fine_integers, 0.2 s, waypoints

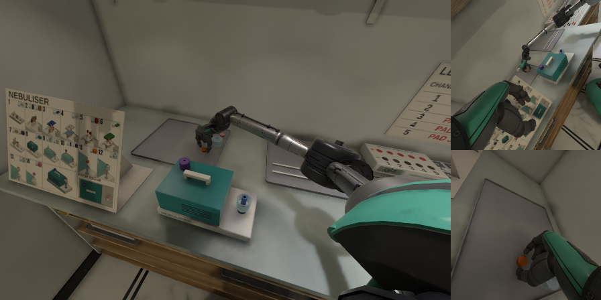R 665 -283 843, 1 0 -100, 97 26 1, 20, tips 15 22 124, 16 72 125, 6 43 74, -10 40 66, -21 39 59. L 494 194 1178, -2 0 -100, -31 95 1, 38, tips 15 -20 124, 24 -73 125, 6 -73 125, -10 -40 66, -22 -39 59. Base. Head -31 33. Camera 132 -45 1308, 65 -43 -63, -50 -86 6
66481,-28260,84270,19135,24849,138,2017,1533,2233,12424,1556,7161,12530,631,4339,7406,-1027,4001,6558,-2090,3925,5919,49434,19407,117797,4955,-30868,-117,3785,1499,-2016,12445,2401,-7282,12533,614,-7319,12532,-966,-4007,6583,-2151,-3856,5949,0,0,0,-5331,5786

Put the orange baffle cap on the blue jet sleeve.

66442,-28291,83980,19135,24837,141,2142,1533,2143,12417,1556,7228,12518,630,4364,7444,-1061,4006,6580,-2128,3927,5993,49397,19401,117822,4956,-30872,-115,3814,1560,-1979,12445,2403,-7274,12533,616,-7314,12536,-969,-4021,6586,-2116,-3860,5875,3,-2,1,-5331,5786
